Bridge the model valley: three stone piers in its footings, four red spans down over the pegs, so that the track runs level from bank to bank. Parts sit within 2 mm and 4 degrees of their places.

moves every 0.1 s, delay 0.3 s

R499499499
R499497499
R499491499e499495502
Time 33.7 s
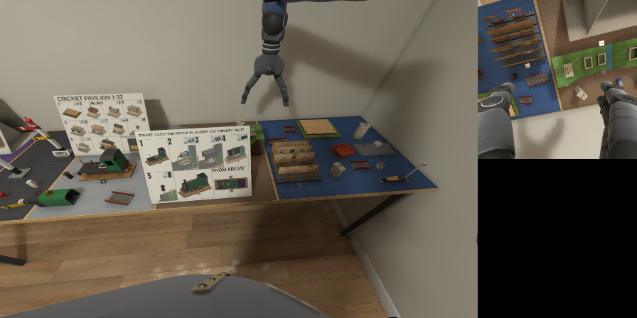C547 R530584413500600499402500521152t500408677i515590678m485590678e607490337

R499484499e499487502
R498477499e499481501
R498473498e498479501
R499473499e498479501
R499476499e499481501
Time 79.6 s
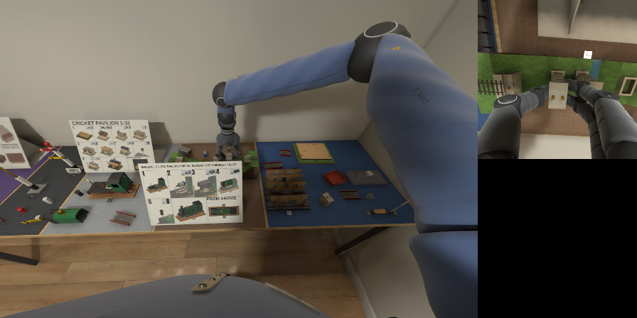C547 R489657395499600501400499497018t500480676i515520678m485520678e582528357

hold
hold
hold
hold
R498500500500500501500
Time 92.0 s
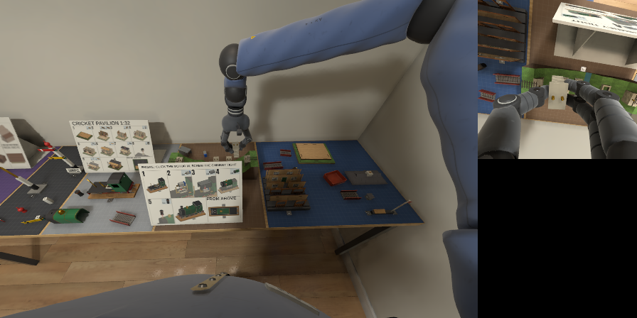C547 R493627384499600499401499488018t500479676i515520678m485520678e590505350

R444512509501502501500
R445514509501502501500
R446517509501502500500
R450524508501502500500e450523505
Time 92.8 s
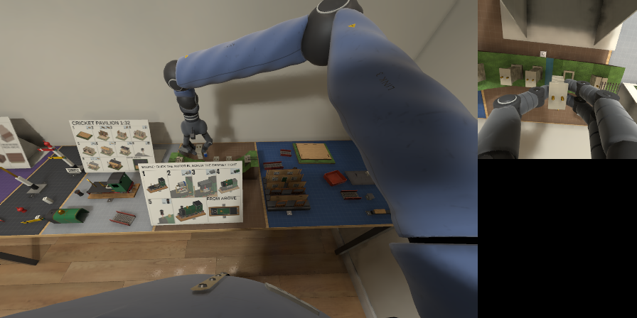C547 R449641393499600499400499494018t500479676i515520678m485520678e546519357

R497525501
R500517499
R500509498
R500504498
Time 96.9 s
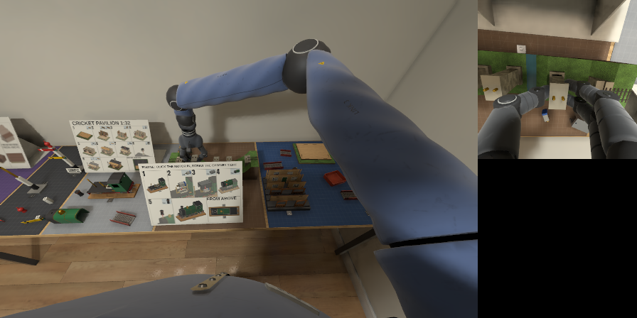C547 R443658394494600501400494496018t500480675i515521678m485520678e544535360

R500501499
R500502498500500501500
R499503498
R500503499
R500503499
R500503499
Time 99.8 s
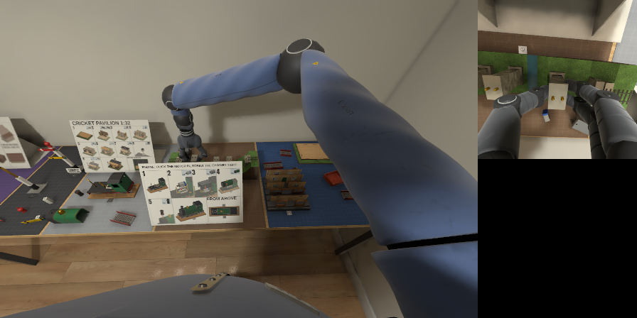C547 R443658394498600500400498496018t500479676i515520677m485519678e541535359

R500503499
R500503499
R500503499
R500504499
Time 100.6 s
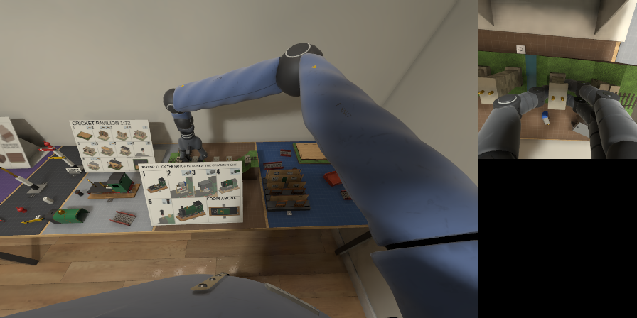C547 R443662394498600501400498496018t500479676i515520677m485520678e541537359

hold
hold
Rt500511496i500491497m500491497
Rt500501500i500499500m500499500
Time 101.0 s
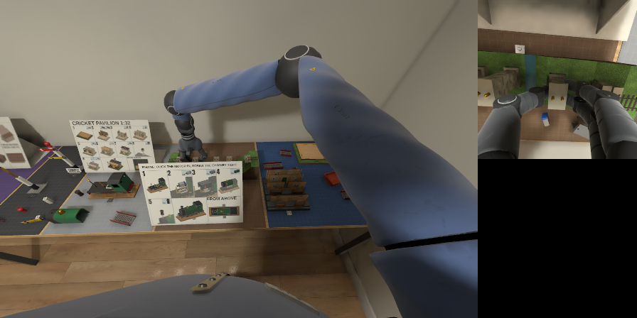C547 R443663394498600501400498496020t500478676i515521678m485520678e540538359

Rt500499500i500501500m500501500
Rt500498500i500503500m500503500
Rt500497500i500504500m500504500
Rt500493500i500507500m500508500
Rt500491500i500507500m500508500
Rt500494500
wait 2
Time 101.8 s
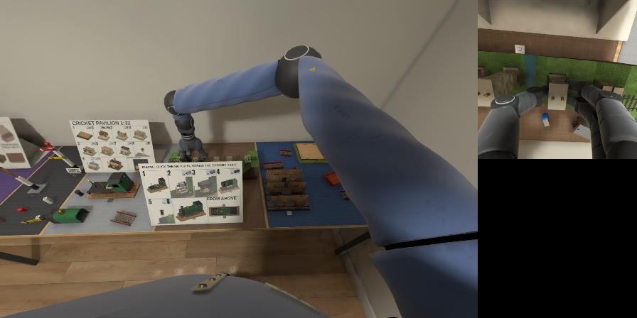C547 R443663394498600501400498496031t500473676i515526678m485526678e540538359

R500497499
R500491499
R501482499
R501472499
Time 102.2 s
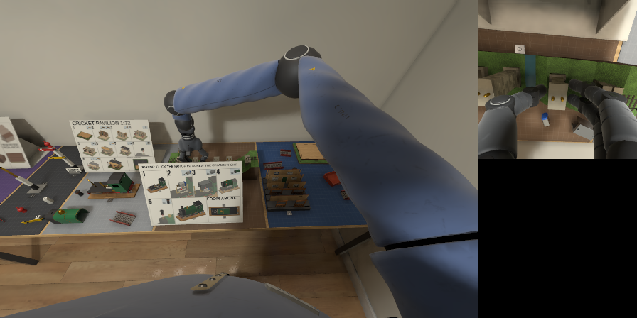C547 R443663394498600501400498496039t500468676i515530678m485530678e540538359

R507465498500498500500t500492500i500508500m500508500
R520463497500495500500t500484500i500516500m500515500
R534466497500493500500t500486500i500514500e533472498
R545473497499492500500
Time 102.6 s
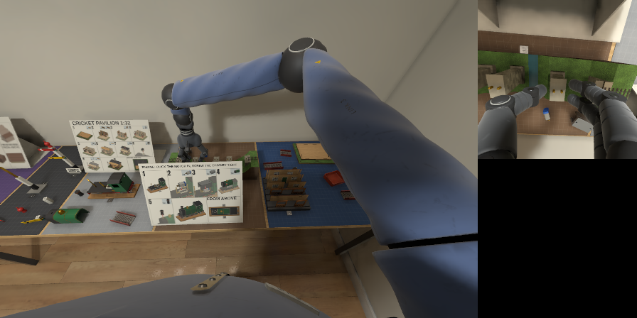C547 R444653393498600501400498495042t500467676i515531678m485532678e543531359

R552480496499491499500
R555485495499490499500
R555489495500490500500e551485494
R556491494500490500500
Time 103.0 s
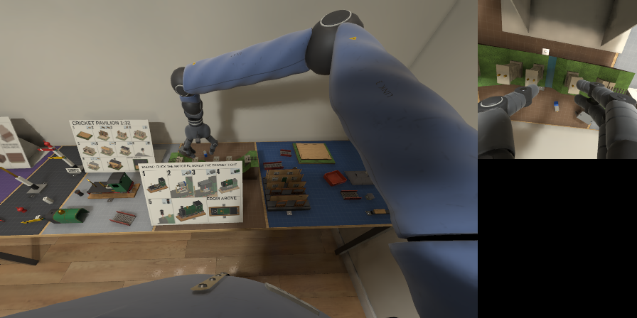C547 R462641392498600501401498484069t500454676i515545678m485545678e561521358

R556492494499490499500
R555494493499489499500
R555495493499489499500e547489486
R555495492499489499500
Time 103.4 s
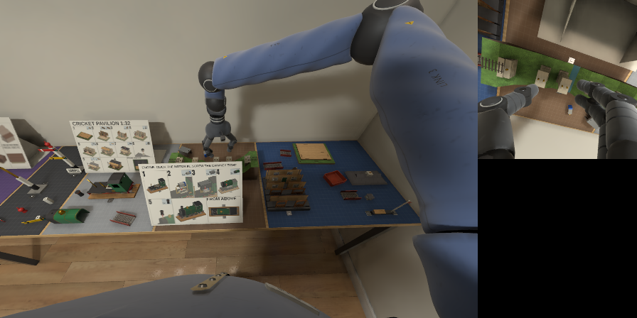C547 R485638390497600501405498469069t500453676i515545678m485545678e583515354

R554495491500489499500
R554497491500488499500
R555496491499488499500e543493480
R555497490499488499500e543490477
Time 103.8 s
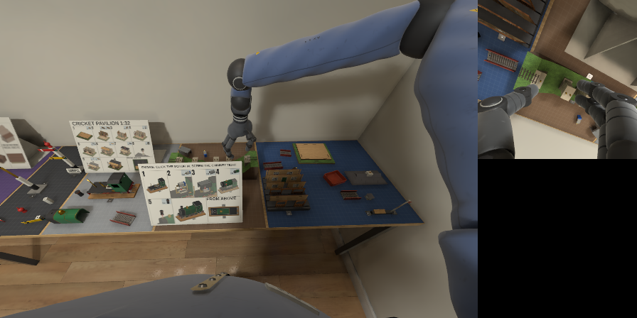C547 R509636387498600501411498454069t500453676i515545678m485545678e604510348

R554497489500488499500
R554498489500488499500
R554498488500488499500
R554499488499488499500e540497472
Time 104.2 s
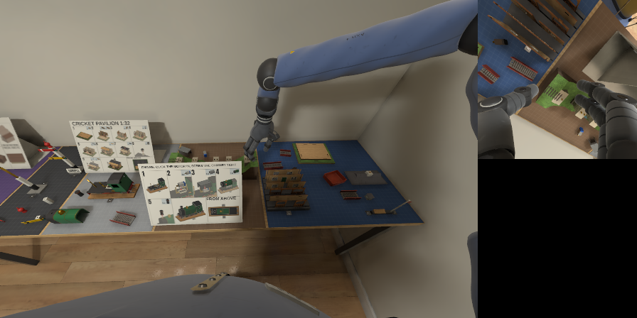C547 R532635383498600500421499438069t500453676i515545678m485545678e623506338

R554499488500488499500e538496470
R553498487500488499500e539497468
R553499486500488499500e537500468
R554500486500488499500e536501467
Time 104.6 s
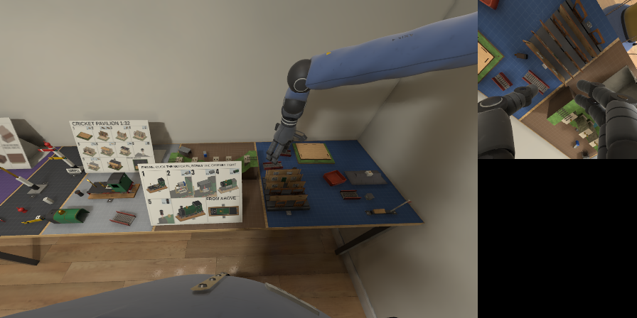C547 R555635378498600500434499425069t500453676i515545678m485545678e640505325

R554501486500488499500e535503466
R553502486500488499500e533504465
R553503485500488499500e532506464
R553503485500488499500e531506463
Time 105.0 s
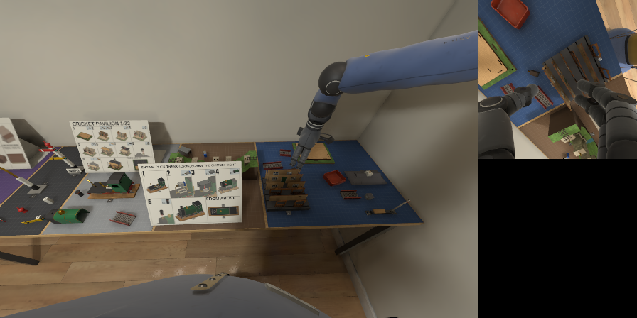C547 R578636373498600500448499414069t500453676i515545678m485545678e656505310

R553504485500489499500e530508463
R552506485500489499500e533523463
R552508485500489499500e532528463
R553511485500489499500
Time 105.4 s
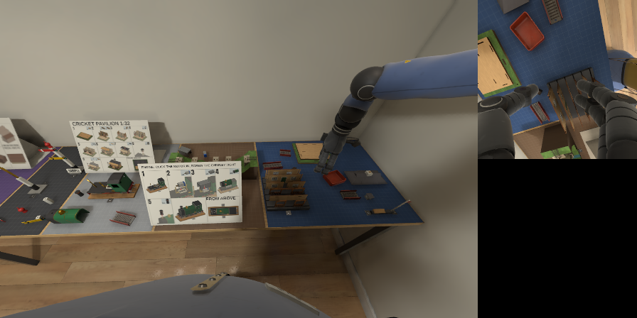C547 R601638367498600500464500407069t500453676i515545678m485545678e669507294

R552513485500490499500
R549517486500490499500
R546522486500490498500
R543528488501491498500e516530476
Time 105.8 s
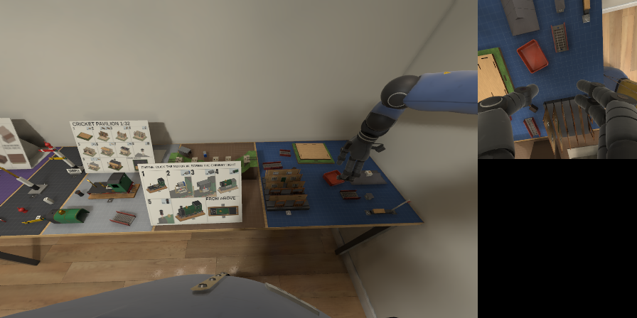C547 R626644360498600500481499402069t500453676i515545678m485545678e681516278

R536534489501492499500e514532480
R526537492500493499500e511532487
R515534496500494499500e507530495
R507529498501496499500
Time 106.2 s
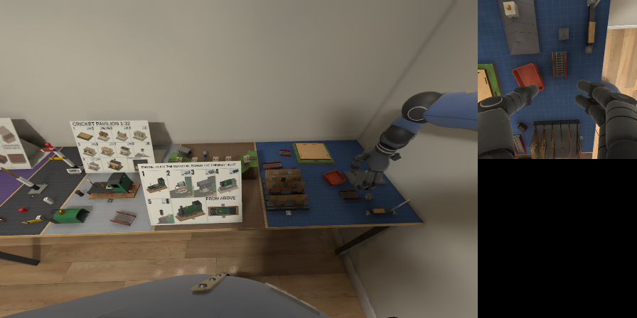C547 R642655356499600500493500400069t500453676i515545678m485545678e688527268

R502522499501497499500
R499514498e502513500
R499507499e502513499
R499503499e501506499
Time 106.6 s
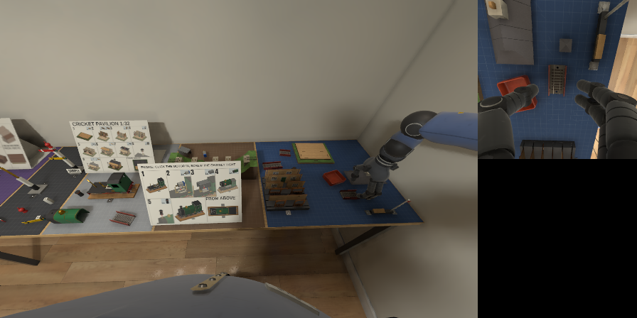C547 R646668355500600500500500400069t500453676i515545678m485545678e689536267

R499500499e500501500
Re500502500
hold
hold
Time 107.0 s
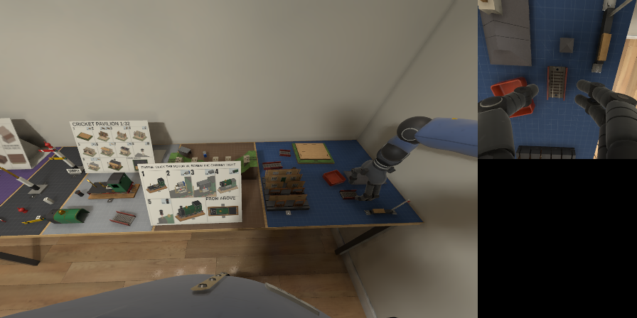C547 R647671355500600500501500400069t500453676i515545678m485545678e690538267

hold
hold
R498498500
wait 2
R498498499
hold
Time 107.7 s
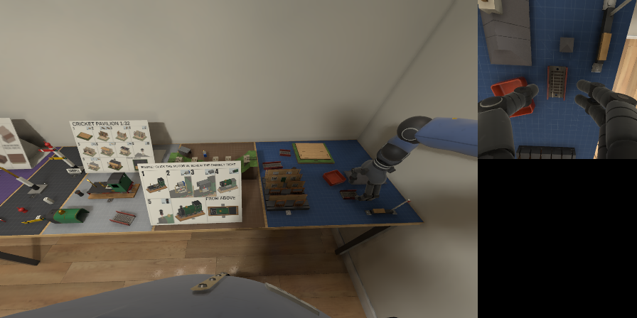C547 R646670355500600500501500400069t500453676i515545678m485545678e690538267

Rt500503500i500497500m500497500
R498502500500499500500t500505500i500495500m500495500
R497506500m500495500
R497512500i500498500m500498500
R498517500t500510499i500493499m500493499e500514504
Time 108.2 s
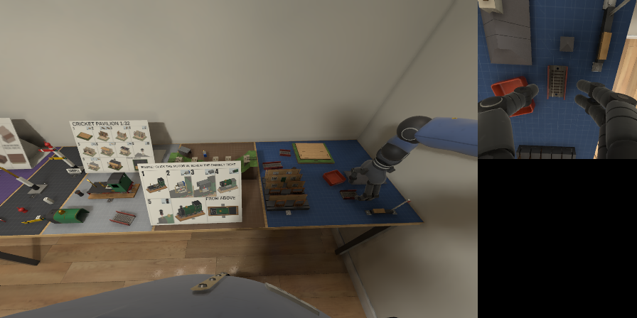C547 R646670355500600500501500400067t500454676i515544678m485544678e690539268

R498519500t500502500i500498500m500498500e501521502
R499517499t500507499i500494499m500493499e502519499
R499512499t500501500i500500501m500499500e500513501
R499506500t500506499i500496499m500496499e500505501
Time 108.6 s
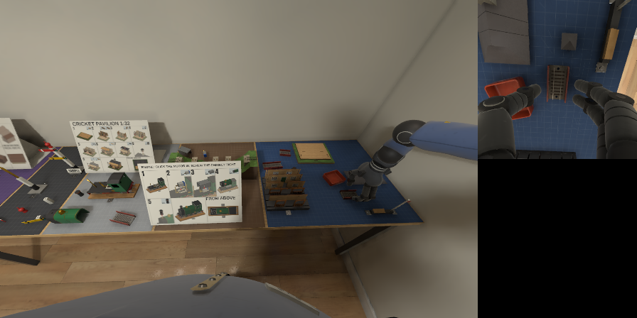C547 R646677355500600500502500400054t500462676i515538677m485538678e690544269

R498503499t500498501i500500501m500501501
Rt500497501
R499499499
Rt500503500i500497500m500497500
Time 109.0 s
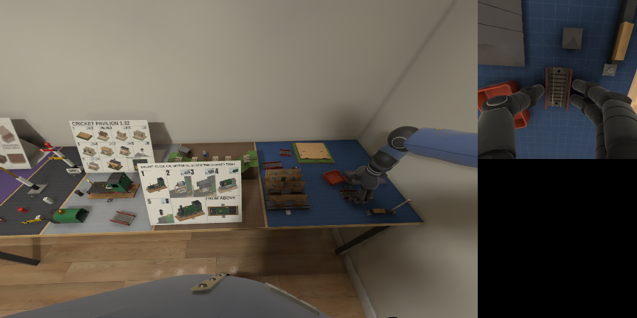C547 R646682355500600500502500400047t500466676i515535677m485535677e689546270

Rt500505500i500495500m500495500
Ri500495500
Rt500505500i500495500m500495500
Rt500503499i500497499m500497499
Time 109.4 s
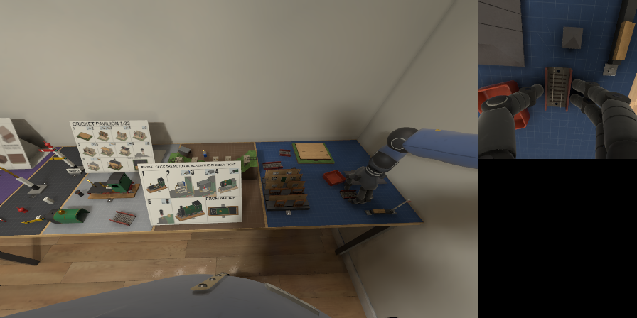C547 R646682355500600500502500400048t500464677i515535678m485535678e690547270

Rt500513496i500490497m500490497
R499498500t500521493i500484495m500484495
R499493499t500523492i500483495m500483495
R498487499i500482495m500482495
R498480499
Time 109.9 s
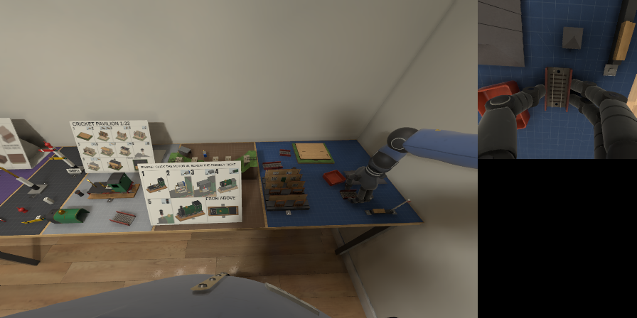C547 R646682355500600500502500400039t500469676i515530677m485530678e690546270

R499475499t500521493i500483495m500483495
R500477499m500484496
R499483499t500520494i500484496
R498491500
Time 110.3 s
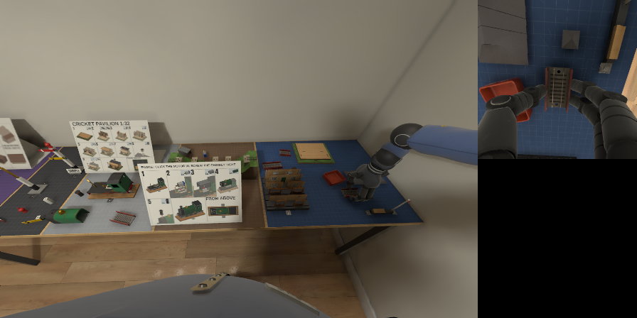C547 R646675355500600500502500400038t500470676i515530677m485530677e690544268

Rt500519494
R499498500
R499498499
R499497499t500518494i500485496m500485496
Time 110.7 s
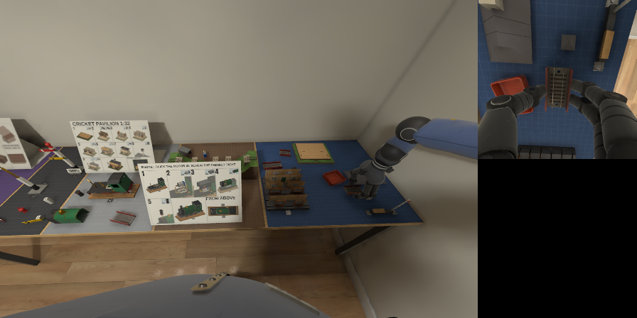C547 R646671355500600500502500400038t500470676i515530678m485530678e690543267

R499493499i500486496m500486496
R498487499t500517494
R495476501e499490500
R491465504e498486502
R484456509e496483507
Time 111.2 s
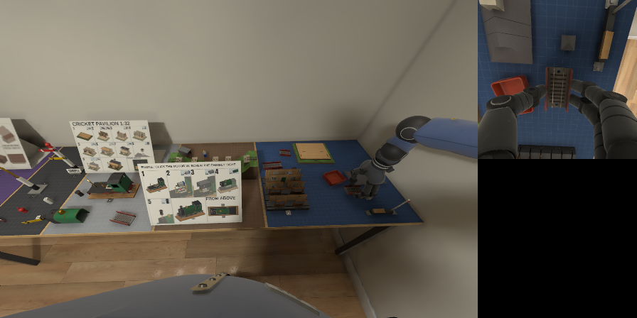C547 R646669355500600500502500400038t500470676i515530678m485530678e691542266

R477453513e494481512
R470454519e489481523
R465460522e484473530
R459470526e479469537
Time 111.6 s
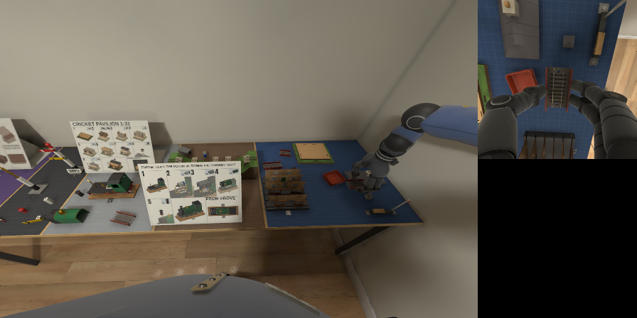C547 R641655358500600501502501400038t500470676i515530678m485530678e689535268

R455479528e475474542
R452488530
R452495529
R456499527
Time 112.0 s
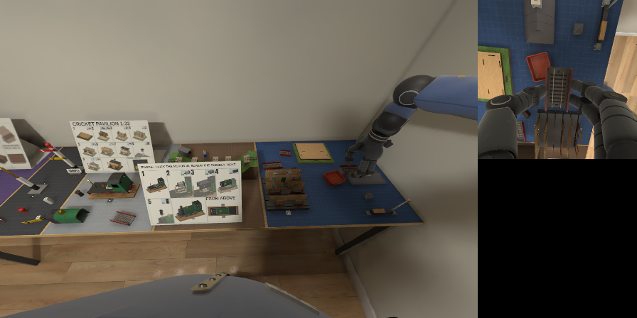C547 R626640368500600500501500400038t500470676i515530678m485530678e680523284

R461499524e477499534
R467499519e480500528
R473499515e484499521
R481499510
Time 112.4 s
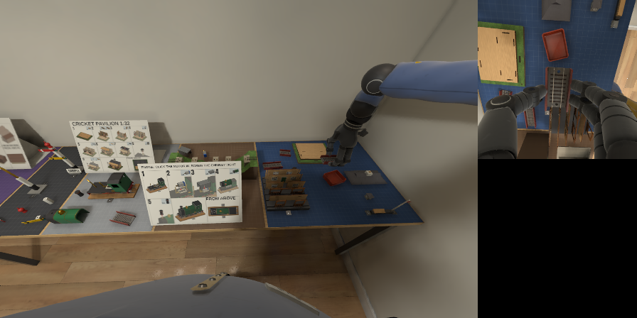C547 R608639380500600500501500400038t500470676i515530678m485530678e669520301

R488498506
R494498503
hold
hold
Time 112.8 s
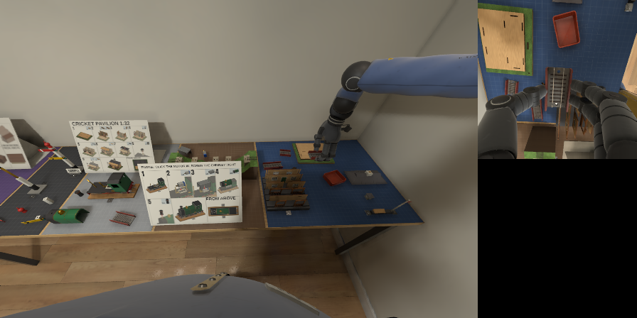C547 R598639386500600500501500400038t500470676i515530678m485530678e664520308

hold
B499502503
B496510514
B490522531
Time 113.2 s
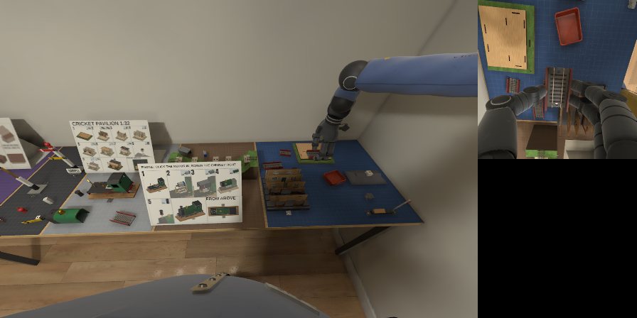C547 R597639387500600500501500400038t500470676i515530678m485530678e663520308

B484533546
B480541558
R496497498 B478546566
B477547568
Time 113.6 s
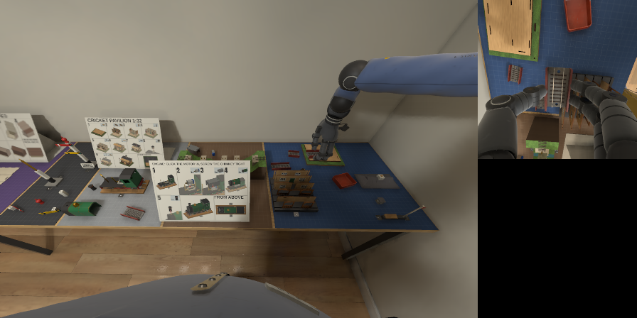C547 R596639387499600500501500400038t500470676i515530678m485530678e661519309

B478545565
B481540557
B485531545
B491520529
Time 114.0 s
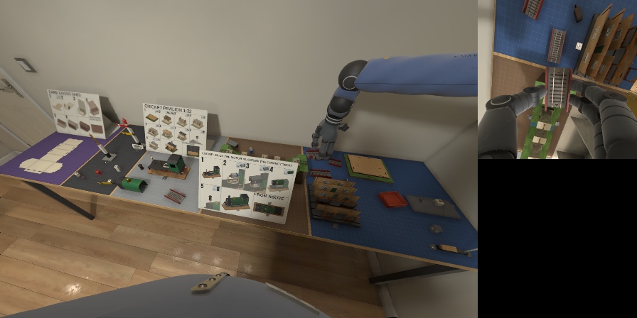C547 R598639386500600500502500400038t500470676i515530678m485530678e664519308

hold
hold
hold
hold
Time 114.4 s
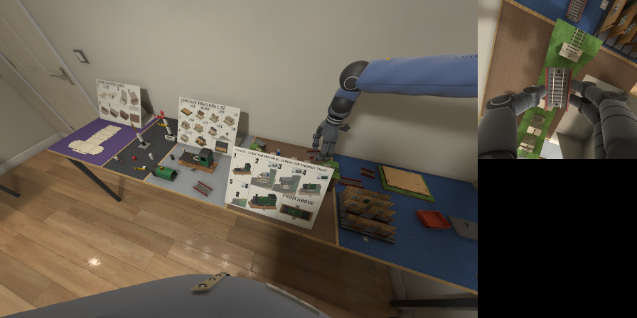C547 R599638387501600500501500400038t500470676i515530678m485530678e666520308

hold
hold
hold
hold
